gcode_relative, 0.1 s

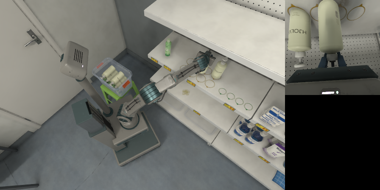R 743 39 1065, 76 42 -50, -47 88 2, 28. Base. Camera 83 -446 1890, 13 45 -88, 90 -43 -9

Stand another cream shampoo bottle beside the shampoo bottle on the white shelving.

G91 G1 X8.8 Y-2.8 Z-2.3 A0.0 B0.0 C0.0 S0.9
